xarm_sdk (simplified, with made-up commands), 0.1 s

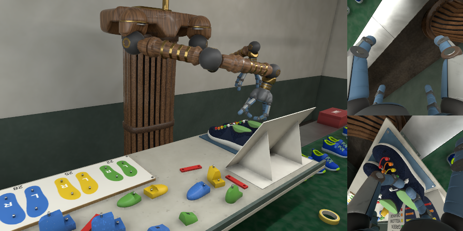R 557 259 123, -11 -29 -95, 99 2 -12, 12, tips 0 -16 163, 146 0 158, 0 16 163, -146 0 157. L 267 605 220, 0 0 -100, 0 -100 0, 195, tips 0 110 179, 110 0 179, 0 -110 179, -110 0 179. Base. Camera 1336 -947 557, -74 60 -31, 62 79 4
right.set_servo_cartesian([557.0, 258.8, 123.3, -173.0, 16.6, 93.4])
right.set_gripper_position(53)
right.move_thumb(0.0, -15.9, 162.6)
right.move_index(145.6, 0.4, 157.7)
right.move_middle(0.2, 15.9, 162.8)
right.move_ring(-145.8, 0.0, 157.4)
left.set_servo_cartesian([266.9, 605.1, 219.6, 179.9, 0.1, 0.0])
left.set_gripper_position(850)
left.move_thumb(0.0, 109.8, 178.8)
left.move_index(109.8, 0.0, 178.8)
left.move_middle(0.0, -109.8, 178.8)
left.move_ring(-109.8, 0.0, 178.8)
base.move(0.0, 0.0, 0.0)

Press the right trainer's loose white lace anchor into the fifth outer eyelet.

right.set_servo_cartesian([558.3, 259.6, 117.9, -175.0, 19.7, 91.2])
right.move_thumb(0.0, -16.0, 162.6)
right.move_index(145.3, 0.4, 158.1)
right.move_middle(-0.2, 16.4, 163.2)
right.move_ring(-145.4, 0.0, 157.9)
left.set_servo_cartesian([266.8, 605.1, 219.6, 179.9, 0.2, 0.0])
